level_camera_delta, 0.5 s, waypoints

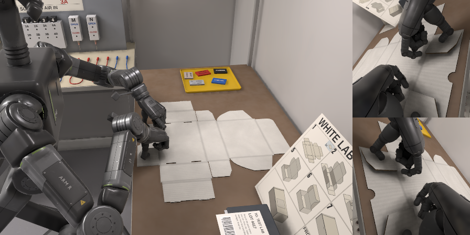R -86 711 842, 4 100 5, 66 -7 75, 31, tips 16 15 107, 16 77 107, 6 44 75, -10 40 66, -21 39 59. L -96 711 966, 5 100 -4, -78 7 62, 30, tips 16 -15 107, 16 -77 108, 6 -44 74, -10 -40 66, -22 -39 60. Base. Camera 720, -1 56 83, 100 1 0

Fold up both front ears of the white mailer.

R498475495500489500499t500500499i500501501m501500500r500500499l500500500 L498475505500511500499t500500499i500500500m500500500r500500500l500500500 B500501500
